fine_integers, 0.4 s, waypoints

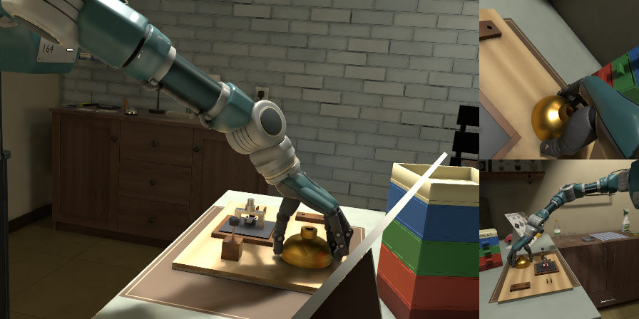R 673 -139 29, 0 0 -100, 95 31 0, 80, tips 15 0 124, 21 96 127, 4 94 125, -13 91 121, -28 96 106. Base. Camera 714 -890 321, -21 96 -20, 97 23 8
67296,-13851,2937,-18425,-25443,2,7977,1498,28,12442,2082,9564,12713,380,9447,12544,-1256,9098,12139,-2783,9621,10648,0,0,0

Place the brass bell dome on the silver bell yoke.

67303,-13878,2945,-18429,-25442,4,7462,1515,905,12530,2084,10039,12665,380,9236,12544,-1255,9337,12138,-2753,9430,10766,-7,-21,2
